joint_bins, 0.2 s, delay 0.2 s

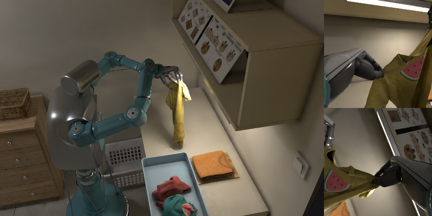R joints 114 8 -62 75 45 -87 26, 628 -20 490, 48 -19 -85, 82 45 36, 0, tips 15 39 126, 18 53 126, 4 49 127. L joints 114 57 -100 107 52 -26 98, 622 156 349, 34 -70 -63, -93 -16 -33, 0, tips 13 -38 125, 19 -51 126, 4 -50 125. Torso joints 281. Base. Camera 325 -1419 1378, 11 79 -60, 99 -17 -3

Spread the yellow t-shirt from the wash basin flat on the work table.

120 133 133 138 121 132 146 0 128 128 128 128 128 128 128 128 128 147 124 122 124 142 114 102 0 128 128 128 128 128 128 128 128 128 127 128 128 128
